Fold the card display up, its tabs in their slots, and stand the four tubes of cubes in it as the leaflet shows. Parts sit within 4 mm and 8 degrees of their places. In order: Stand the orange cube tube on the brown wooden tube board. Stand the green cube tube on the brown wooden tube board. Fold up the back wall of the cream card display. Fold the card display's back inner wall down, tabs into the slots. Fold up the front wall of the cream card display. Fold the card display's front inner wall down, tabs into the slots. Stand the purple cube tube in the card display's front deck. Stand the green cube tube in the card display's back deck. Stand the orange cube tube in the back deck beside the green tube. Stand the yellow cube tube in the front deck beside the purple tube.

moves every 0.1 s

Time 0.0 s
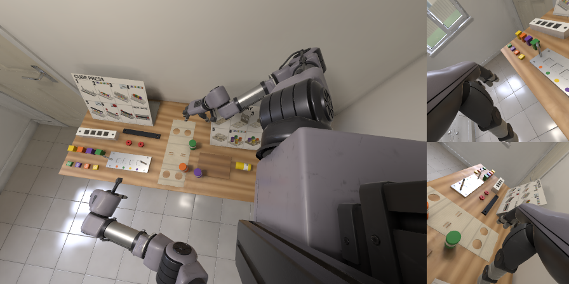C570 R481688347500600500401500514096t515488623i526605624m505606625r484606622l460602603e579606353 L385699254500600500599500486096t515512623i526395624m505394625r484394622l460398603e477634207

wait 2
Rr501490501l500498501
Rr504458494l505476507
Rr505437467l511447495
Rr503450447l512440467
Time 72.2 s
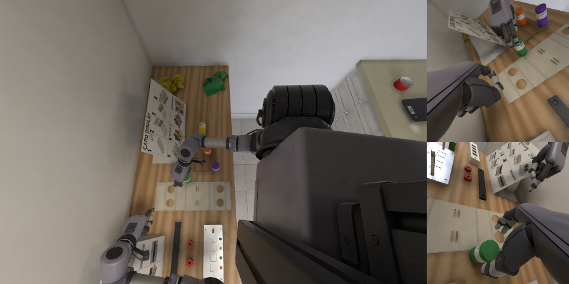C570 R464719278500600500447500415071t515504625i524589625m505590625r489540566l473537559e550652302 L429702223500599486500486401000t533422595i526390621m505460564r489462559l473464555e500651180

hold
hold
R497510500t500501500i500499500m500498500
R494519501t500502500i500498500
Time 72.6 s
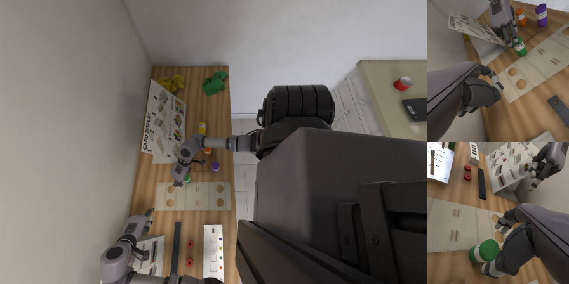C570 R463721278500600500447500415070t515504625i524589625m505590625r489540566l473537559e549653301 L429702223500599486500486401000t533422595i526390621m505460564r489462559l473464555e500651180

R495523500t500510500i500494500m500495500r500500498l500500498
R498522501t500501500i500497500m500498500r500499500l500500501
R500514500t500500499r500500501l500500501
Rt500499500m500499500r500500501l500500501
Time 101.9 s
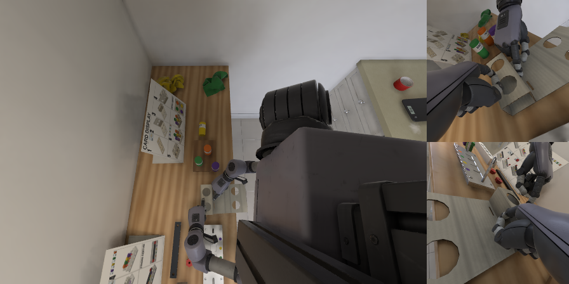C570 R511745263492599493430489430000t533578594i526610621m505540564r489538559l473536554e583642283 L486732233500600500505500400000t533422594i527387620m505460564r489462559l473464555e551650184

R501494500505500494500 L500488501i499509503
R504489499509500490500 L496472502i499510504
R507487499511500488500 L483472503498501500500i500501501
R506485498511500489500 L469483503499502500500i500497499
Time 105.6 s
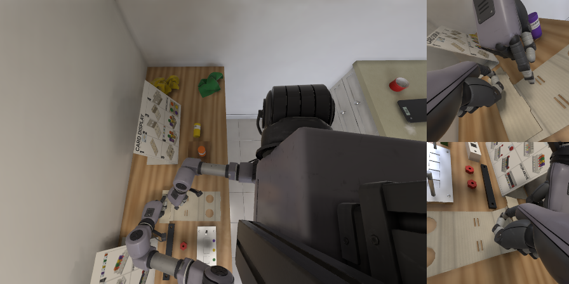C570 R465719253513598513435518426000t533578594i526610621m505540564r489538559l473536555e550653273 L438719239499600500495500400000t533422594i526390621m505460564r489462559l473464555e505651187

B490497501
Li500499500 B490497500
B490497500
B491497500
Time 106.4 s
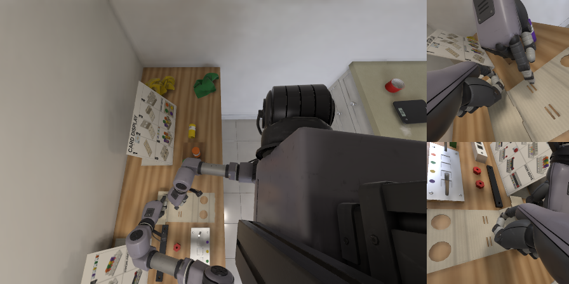C570 R465719253513598513435518426000t533578594i526610621m505540564r489538559l473536555e550652273 L438720239500600500495500400000t533422594i526390621m505460564r489462559l473464555e505651187

B495498500
B496498500
B497499500
B498500500
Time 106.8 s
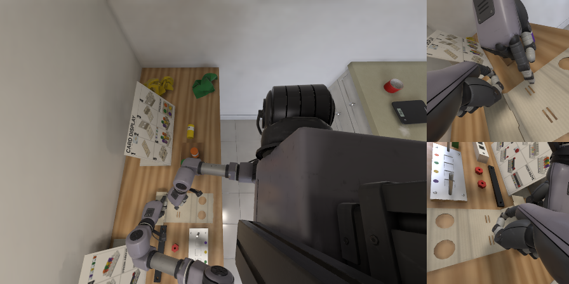C570 R465719253513598513435518426000t533578594i526610621m505540564r489538559l473536555e550652273 L438720239500600500495500400000t533422594i526390621m505460564r489462559l473464555e505651187

B498500500
B492497500
B480492500
B466487501
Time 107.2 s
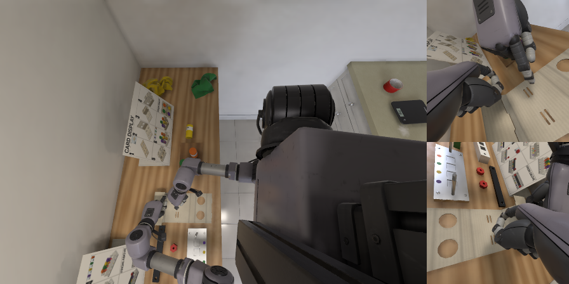C570 R464719253513598513435518426000t533578594i526610621m505540564r489538559l473536555e550653273 L438719239499600500494500400000t533422594i526390621m505460564r489462559l473464555e505652187

B455484501
B450482501
B452483500
B460485500
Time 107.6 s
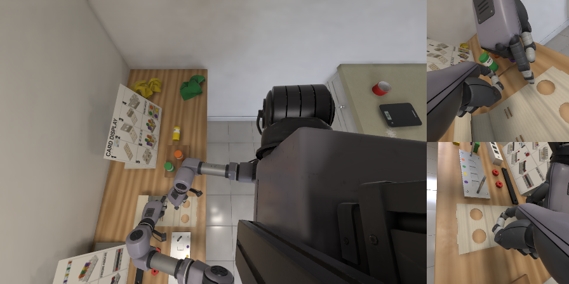C570 R465719253513598513435518426000t533578594i526610621m505540564r489538559l473536555e550652273 L438720239500600500495500400000t533422594i526390621m505460564r489462559l473464555e504651187

B472490500
B488496500
hold
hold
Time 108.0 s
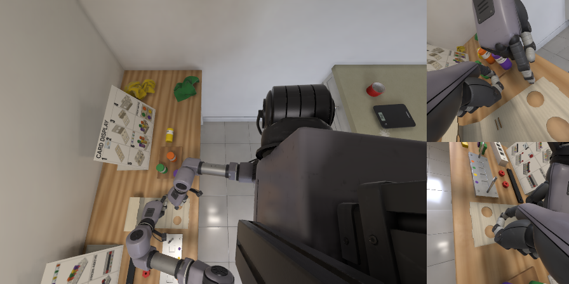C570 R465719253513598513435518426000t533578594i526610621m505540564r489538559l473536555e550652273 L438720239499600500495500400000t533422594i526390621m505460564r489462559l473464555e505651187

hold
hold
hold
hold
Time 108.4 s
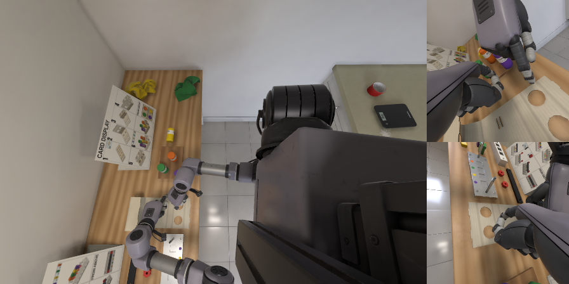C570 R465719253513598513435518426000t533578594i526610621m505540564r489538559l473536555e550652273 L438720239499600500495500400000t533422594i526390621m505460564r489462559l473464555e505651187

Lt499505507
Lt497523521i500502502m500499503r500500501
Lt491558531i499505503m500498507r500499503l500499501
Lt486579521i499507503m500499507r500499505l500499503
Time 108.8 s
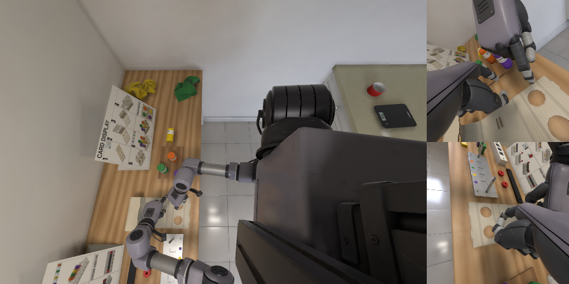C570 R465719253513598513435518426000t533578594i526610621m505540564r489538559l473536555e550652273 L438720239500600500495500400019t528460623i526393624m505458569r489462561l473464555e505651187

Lt486559509i499503502m500499506r500498506l500499504
Lt491533498m500498504l500499504
Lt495515496
hold
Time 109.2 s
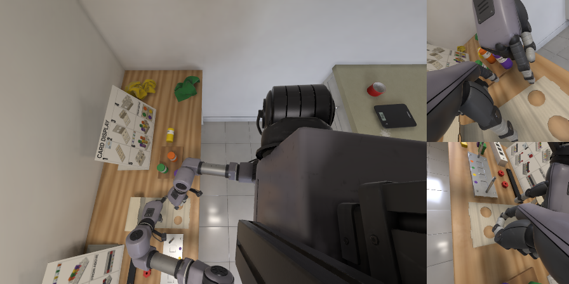C570 R465719253513598513435518426000t533578594i526610621m505540564r489538559l473536555e550652273 L438720239500600500495500400068t516509624i526395624m505457574r489460566l473462560e505651187

hold
hold
Lt500501500
hold
hold
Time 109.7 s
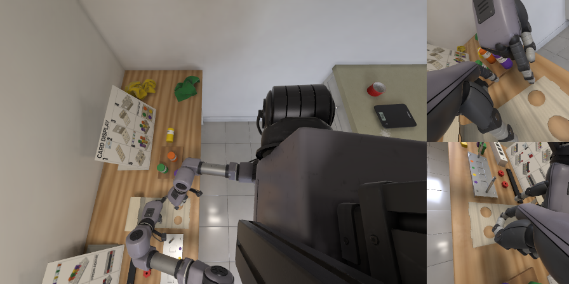C570 R465719253513598513435518426000t533578594i526610621m505540564r489538559l473536555e550652273 L438720239500600500495500400072t515513623i526395624m505456574r489460566l473462560e505651187

hold
Lt502498501i500499500
Lt525485502i501490496m500500512r500501504
Lt553454493i503477487m500480541r500496526l500500511
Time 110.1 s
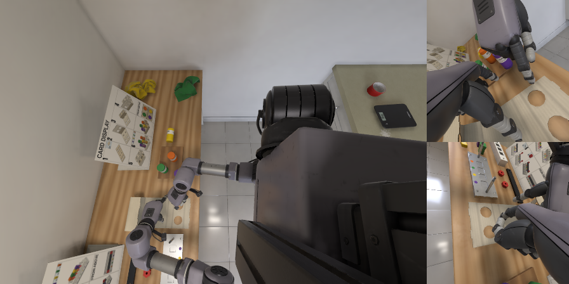C570 R465719253513598513435518426000t533578594i526610621m505540564r489538559l473536555e550652273 L438720239500600500495500400066t531504625i527388622m505457582r489461569l473463560e505651187

Lt556425474i503471480m500430548r498460552l497484536
Lt526412456i503474478m500398516r492408534l489443540
Lt488427458i502484486m500418489r491403501l483418512
Ri500504498 Lt474451472i501492492r494438478l486435488
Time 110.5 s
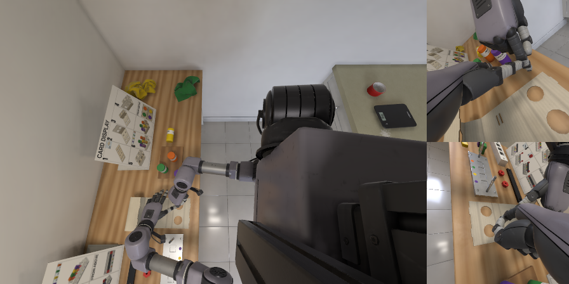C570 R465719255512598512435517426000t533578594i525596626m505540564r489538559l473536555e550653274 L437721236498600499492499400053t586427586i530361602m505355611r481367608l459394599e504651186

Ri501513496 Lt479470486i500499498r498483489
Ri502518494 Lt478481498i500504504m500517511r500501501l499494494
Ri502521493 Lt471488506i498513511m500570516r504542521l503515511
Ri502522492 Lt463493510i498521514m500602481r508589503l513558515
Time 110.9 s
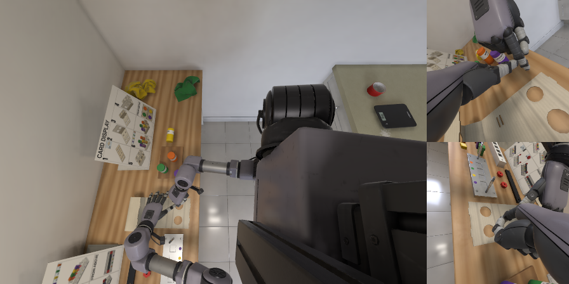C570 R465719254512599510435516426000t533578594i526607623m505540564r489538559l473536555e551653275 L438720238499600502490502401012t567414589i528372612m505402626r483386618l458390596e503651186

Ri502521492 Lt456498506m500581446r508594458l517581483
Ri500501500 Lt476508505i499510505m500535447r504557441l512561454
Ri499495502 Lt488507502i500503501l504523457
Ri499494503 Lt496504501m500501493r500500487l500502480
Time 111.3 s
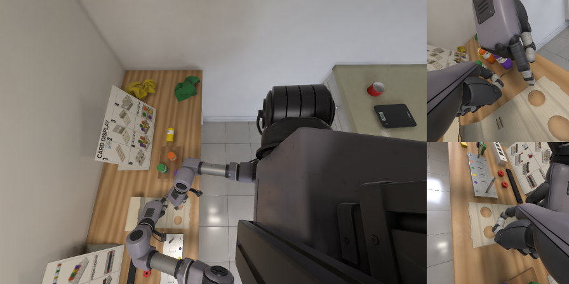C570 R465719253513598513435518426000t533578594i527612620m505540564r489538559l473536555e550653273 L438720239499600500494500400000t535420595i526391623m505461569r489464563l473464558e504651187

Lt497502501i500500499m500499494r500499494l500500495
R494503499 L497496494498498500500t498501500i500498498l500500497
R478512495500499501500 L492487478494495500500m500499497
R463519491499498502500 L487479465492493500500
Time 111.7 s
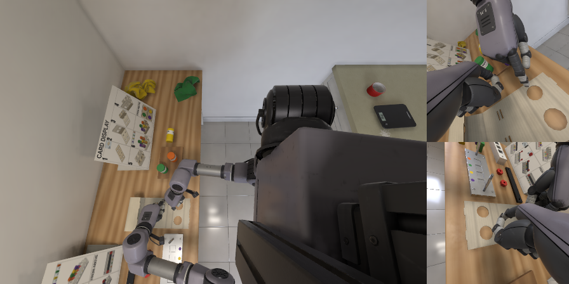C570 R458723252512598513436518425000t533578594i526610622m505540564r489538559l473536555e545653273 L436716232499600495499495400000t533422595i526393624m505460564r489463559l473464554e505652185

R456521489499497502500 L485477461490492499500
R458523490 L482480466491493499500
R461529490500499501500 L473485472493495499500
R469532491499499501500 L465491480496497499500
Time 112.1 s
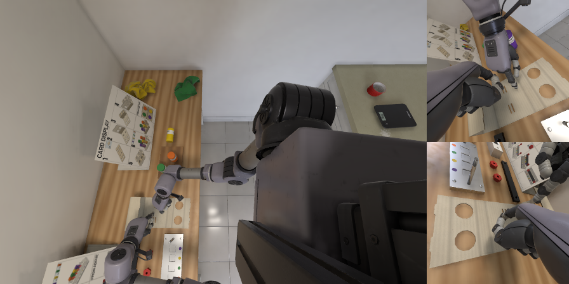C570 R441734247511599512438517423000t533578594i526610622m505540564r489538559l473536555e523652275 L426708218502599483508483402000t533422595i526393624m505460564r489463559l473464554e500651178

R478532495 L459497487
R487528499500500501500 L462501492
R496519503 L479501495
R504510504 L495500500500500501500
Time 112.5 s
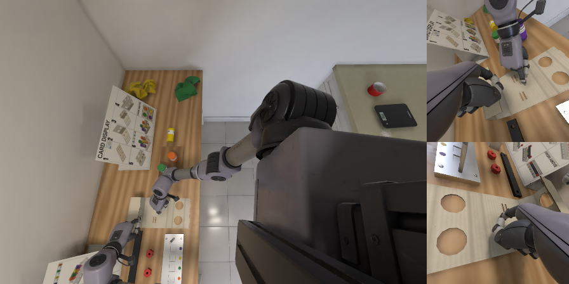C570 R435743247510599511438515423000t533578594i527612621m505540564r489538559l473536555e507648278 L414708215502598483509482402000t533422595i526393624m505460564r489463559l473464554e486646176

R514509505 L501501504
R522507505i500498501 L500501506
R530505505 L500501506
R535505508i499494502 L501501506
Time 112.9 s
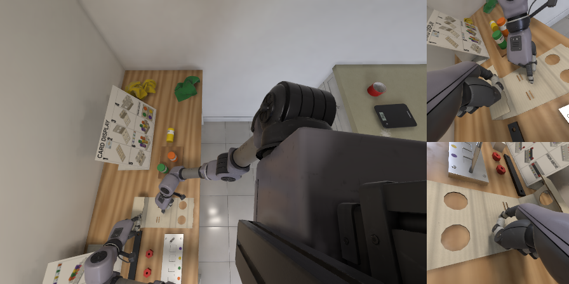C570 R443744248509599510437513423000t533578594i527617619m505540564r489538559l473536555e516651278 L413708217502598483509483402000t533422595i526393624m505460564r489463559l473464554e486645177

R536505509i499492503 L499500506
R538504509 L499500507
R538503509i499491503 L499501507
R535503509i499490504 L499501506
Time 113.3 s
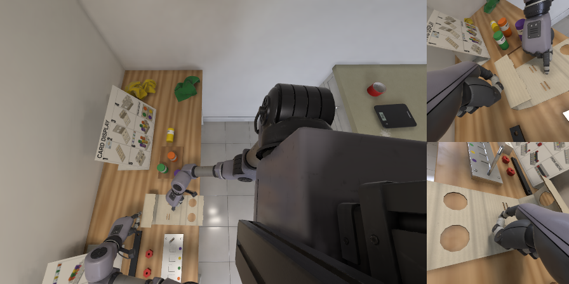C570 R457744252509599510437513423000t533578594i527615619m505540564r489538559l473536555e532654278 L412708220502598483509483402000t533422595i526393624m505460564r489463559l473464554e485645179

R535503509i499489504 L499501506
R530503507 L499501506
R517504503i499489504 L499501507
Ri499489504 L499500506
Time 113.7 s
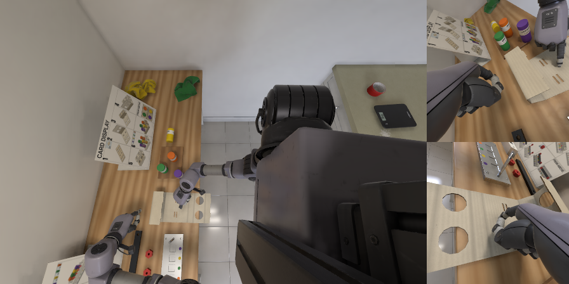C570 R465743253509599510437513423000t533578594i527612620m505540564r489538559l473536555e542654278 L412709223502598483509482402000t533422595i526393624m505460564r489463559l473464554e484644181

R502504500i499489504 L499499503
Ri499489504
R504505502
hold
R506502502503501498500 L502507501
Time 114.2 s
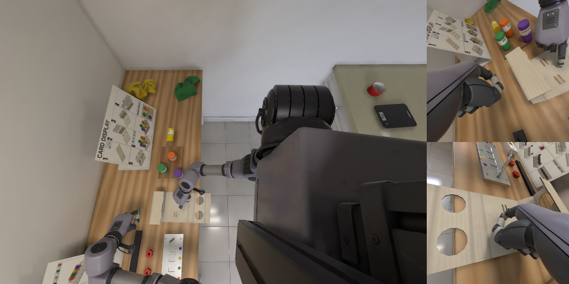C570 R464743253508599510438513423000t533578594i526610621m505540564r489538559l473536555e542654278 L412708223501598483509482402000t533422595i526393624m505460564r489463559l473464554e483644182

R509495499503505498500 L507525503
R512492497502508498500 L511540505
R515497497i500501499 L512544505
R513505500i501507498 L508539504
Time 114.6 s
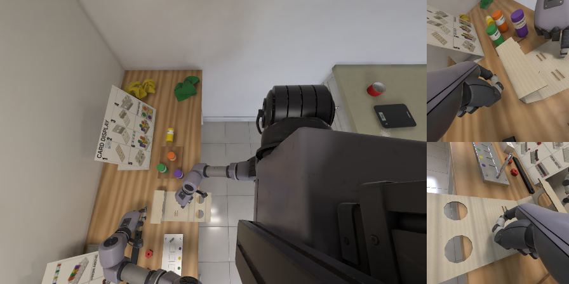C570 R469741252511599511432515428000t533578594i526601624m505540564r489538559l473536555e548653276 L415723225502598483509482402000t533422595i526393624m505460564r489463559l473464554e482643183

R508510503501500500500i501508497 L508535501
R504510504 L509527500
R503509503i500504499 L511515500
Ri500502500 L511503501
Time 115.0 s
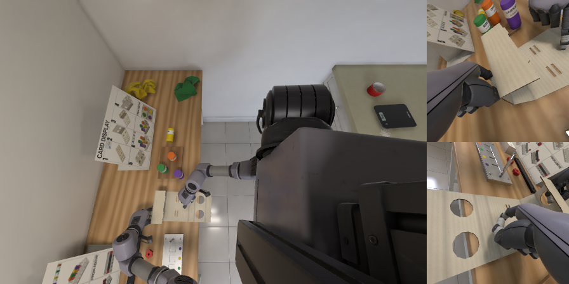C570 R471743253509599509432513428000t533578594i526609621m505540564r489538559l473536555e549653277 L419734226502598483509483402000t533422595i526393624m505460564r489463559l473464554e480642184

Ri500502500 L510497499
Ri500502499 L509494498t500500499
Ri500503499 L510494498
L510495499
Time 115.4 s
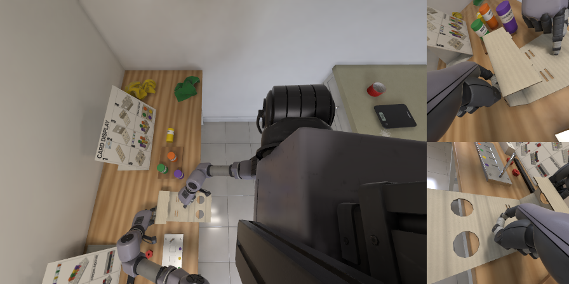C570 R471743253509599508432512428000t533578594i526609621m505540564r489538559l473536555e549653277 L424732225501598483509483402000t533422594i526393624m505460564r489463559l473464554e488646183

L505497500i500497498
Li500496498
Li501496497
Li501495496
